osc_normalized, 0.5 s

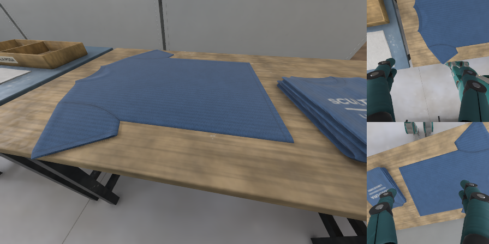R 434 72 340, 0 0 -100, 1 100 0, 126, tips 0 -74 146, 12 73 147, -12 73 147. L 312 503 413, 8 0 -100, 1 -100 0, 126, tips 0 74 146, 12 -73 147, -12 -73 147. Base. Head 22 45. Camera 184 31 226, 66 26 -71, 37 -93 0

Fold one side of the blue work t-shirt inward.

[0.005, -0.092, -0.156, -0.001, -0.005, -0.194, -0.46, 0.000, 0.088, 0.001, 0.000, -0.122, 0.001, 0.000, -0.122, 0.001, -0.048, -0.080, -0.201, -0.016, 0.002, 0.360, -0.45, 0.000, -0.090, 0.002, 0.000, 0.124, 0.002, 0.000, 0.124, 0.002, 0.000, 0.000, 0.000, 0.000, 0.000]
